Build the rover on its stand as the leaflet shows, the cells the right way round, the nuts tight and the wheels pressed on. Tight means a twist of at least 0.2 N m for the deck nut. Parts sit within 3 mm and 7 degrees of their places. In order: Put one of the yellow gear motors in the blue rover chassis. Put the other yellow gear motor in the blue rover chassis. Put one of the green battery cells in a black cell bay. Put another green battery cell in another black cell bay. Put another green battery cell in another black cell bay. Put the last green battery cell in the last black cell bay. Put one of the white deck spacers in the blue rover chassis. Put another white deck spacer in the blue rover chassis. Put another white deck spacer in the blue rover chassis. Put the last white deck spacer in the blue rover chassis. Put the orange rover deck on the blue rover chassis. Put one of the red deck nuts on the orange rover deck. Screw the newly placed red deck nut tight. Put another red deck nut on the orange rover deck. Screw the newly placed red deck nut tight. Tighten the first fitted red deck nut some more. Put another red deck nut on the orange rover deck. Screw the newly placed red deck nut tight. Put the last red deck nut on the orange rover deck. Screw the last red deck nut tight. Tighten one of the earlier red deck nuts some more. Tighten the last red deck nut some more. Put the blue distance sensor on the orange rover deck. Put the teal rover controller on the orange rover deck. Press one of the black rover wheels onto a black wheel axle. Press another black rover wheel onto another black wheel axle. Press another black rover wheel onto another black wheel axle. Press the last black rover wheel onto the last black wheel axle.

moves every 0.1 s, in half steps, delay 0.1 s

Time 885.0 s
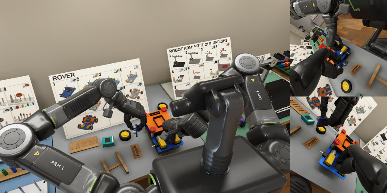C540 R524674384500600499456501590000t516536625i516557626m506544574r491540567l479539560e592603413 L490655388501600500400501498010t515466624i524441625m507442625r490457556l478458551e415611331

Rt500500499 L518484531502538501500e532490557
Rt499500500 L519490533502538501500
L519494533502538501500
L520496531504538501500
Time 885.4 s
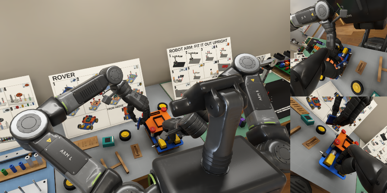C540 R524674384500600499456501590000t515536624i516556625m506544574r491540567l479539560e592603413 L493652394501600501403500524010t515466624i524441625m507442625r490457556l478458551e421610342

Ri499504500 L519498533503538503500
L521496534503538503500e547496557
L520494536502540501500
L521492534504540501500
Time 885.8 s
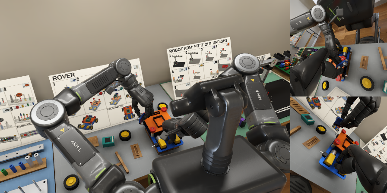C540 R524674384500600499456501590000t515537624i516558625m506544574r491540567l479539560e591603413 L497651400500600503412498548010t515466624i524441625m507442625r490457556l478458551e429610354

L522496532504538501500
L523498530503538503500
L525500531502538501500e557498546
Rt500498501 L528502532502538501500
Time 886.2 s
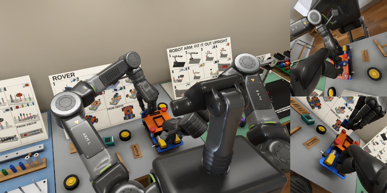C540 R524674384500600499456501590000t515537624i516558625m506544574r491540567l479539560e591603413 L501651407500600505428497570010t515466624i524441625m507442625r490457556l478458551e438611364

Ri499502501 L531506536502536501500
L534508539501534503500
Rt499497501 L535510537499534502500
Ri499502501 L534510535500534500500
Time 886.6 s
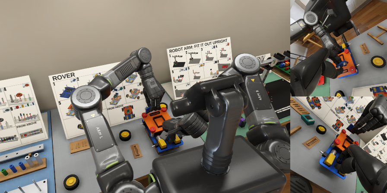C540 R524674384500600499456501590000t515537624i516558625m506544574r491540567l479539560e591603413 L507652414501600505447497585010t515466624i524441625m507442625r490457556l478458551e451611372

L529512526500528500500t502484495m499509496
L523516519502518501500
Rt499497500 L515518510502510501500e528504511
L507518505
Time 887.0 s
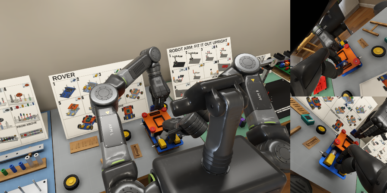C540 R524674384500600499456501590000t515537624i516557626m506544574r491540567l479539560e591603413 L512655419502600504462497593010t516466624i524441625m506442625r490457556l478458551e464614378

L502514501
Rt499497501 L500512500
hold
hold
